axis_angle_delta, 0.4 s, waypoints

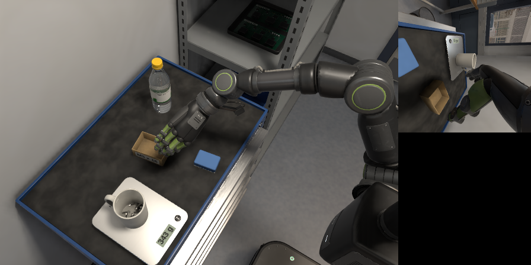R 585 13 140, 65 11 -75, -19 98 -2, 83, tips 16 -6 111, 24 102 109, 6 106 112, -12 106 107, -30 99 90. Camera 286 380 912, 27 -46 -85, -84 -54 2

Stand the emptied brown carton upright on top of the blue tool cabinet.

position: -0.8 -0.3 1.3; rotation: -0.35 0.93 0.12 0.3; thumb: 0.0 -0.1 0.0; index: 0.0 0.3 -0.2; middle: 0.0 0.0 0.0; ring: 0.0 0.0 0.0; little: 0.0 0.2 -0.1
